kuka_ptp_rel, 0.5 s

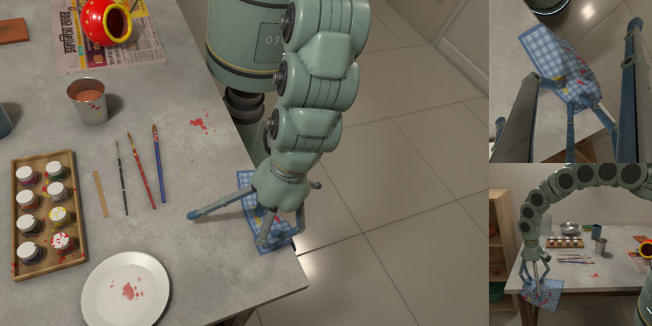R joints 29 25 -6 12 3 18 -17, 567 -210 772, 1 -1 -100, 100 -4 1, 37, tips 0 -25 191, 137 -45 167, 14 20 191, -14 20 191, -136 -44 168. Torso joints 147. Camera 795 -426 1368, -51 31 -80, 36 92 13

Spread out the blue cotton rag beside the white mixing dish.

PTP_REL {A1 -0.07, A2 -0.05, A3 -0.25, A4 0.09, A5 0.15, A6 -0.08, A7 -1.01}
GRIP(39.1)
